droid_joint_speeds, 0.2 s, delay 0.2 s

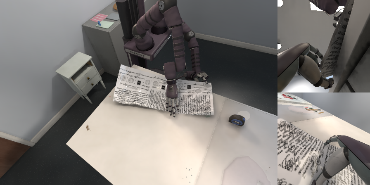R joints -14 42 -47 113 42 -16 15, 538 -488 902, 31 6 -95, 32 -94 5, 114, tips 18 -44 127, 22 118 138, 4 171 116, -18 161 111, -41 136 96. L joints 7 117 44 45 96 77 162, 656 -274 909, 78 -62 5, 8 2 -100, 39, tips 15 -1 140, 15 -75 141, 7 -35 80, -9 -32 70, -22 -31 62. Torso joints 595. Camera 664 -994 1754, -40 42 -81, 83 54 -13

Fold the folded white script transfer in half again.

[0.00, 0.00, 0.00, 0.00, 0.00, 0.00, 0.00, 0.00, 0.000, 0.000, 0.000, 0.000, 0.000, 0.000, 0.000, 0.000, 0.000, 0.000, 0.000, 0.000, 0.000, 0.000, 0.000, 0.00, 0.00, 0.00, 0.00, 0.00, 0.00, 0.00, 0.69, 0.000, 0.000, 0.000, 0.000, 0.020, 0.000, 0.000, 0.000, 0.000, 0.000, 0.000, 0.000, 0.000, 0.000, 0.000, 0.000]
